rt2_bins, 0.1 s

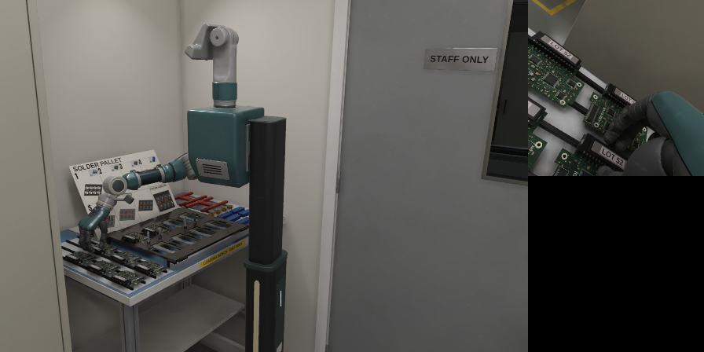R 492 121 28, 0 0 -100, 20 98 0, 24, tips 15 26 124, 24 65 125, 6 65 125, -10 40 66, -21 39 59. Base. Camera -602 1187 669, 39 -89 -26, -91 -41 2

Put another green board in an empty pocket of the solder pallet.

0 128 128 128 128 128 128 211 128 128 128 128 127 128 128 127 128 128 128 128 128 128 128 128 128 128
